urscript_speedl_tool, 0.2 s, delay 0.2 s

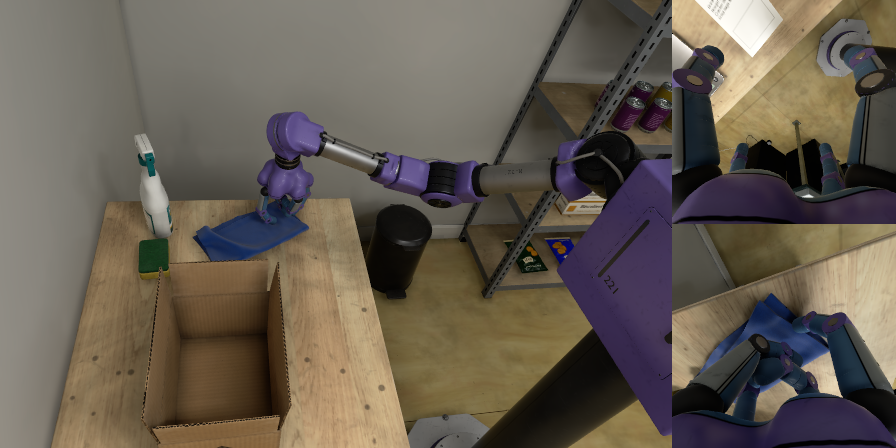R -20 918 874, -1 100 0, 59 1 -80, 0, tips 0 22 147, 30 0 179, 0 -24 102, -30 1 179. L 352 642 -31, 0 100 0, -21 0 98, 195, tips 0 110 179, 110 0 179, 0 -110 179, -110 0 179. Camera 940, 10 73 68, 99 -13 0

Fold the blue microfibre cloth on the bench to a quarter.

speedl(in_tool([0.001, 0.000, 0.011, -0.02, 0.01, 0.00]), a=5) # right
rq_move(255) # right
set_thumb([0.000, 0.000, 0.000]) # right
set_index([0.000, 0.000, 0.000]) # right
set_middle([0.000, 0.000, 0.000]) # right
set_ring([0.000, 0.000, 0.000]) # right
speedl(in_tool([0.000, 0.000, 0.000, 0.00, 0.00, 0.00]), a=5) # left
rq_move(0) # left
set_thumb([0.000, 0.000, 0.000]) # left
set_index([0.000, 0.000, 0.000]) # left
set_middle([0.000, 0.000, 0.000]) # left
set_ring([0.000, 0.000, 0.000]) # left
